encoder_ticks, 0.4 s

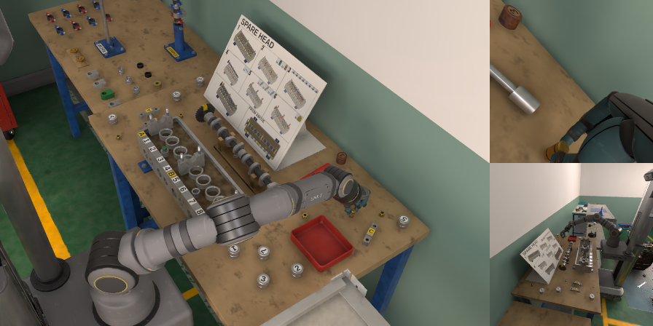R joints 32 60 43 65 -51 32 17, 679 -66 35, 0 0 -100, 100 0 0, 4, tips 13 27 104, 13 49 106, 5 38 53. Torso joints 487. Base. Camera -53 -627 1101, 39 58 -72, 84 -55 2
2411,2735,2532,2791,1472,2409,2243,4,13,27,104,13,49,106,5,38,53,487,0,0,2048

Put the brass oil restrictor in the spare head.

2393,2496,2482,3025,1437,2413,2544,0,14,36,102,14,40,103,5,38,53,487,0,0,2048
